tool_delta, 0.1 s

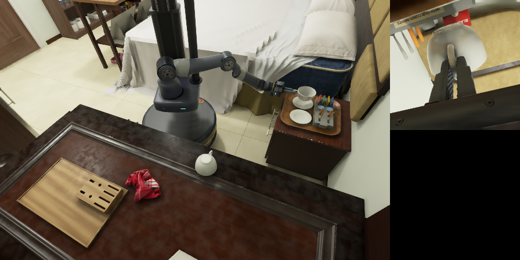R 585 904 1075, 91 0 -42, 42 -1 91, 8. Base. Camera 996, -6 75 65, 100 8 0

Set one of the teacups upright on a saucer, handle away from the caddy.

R514503501499500499492 B500500500
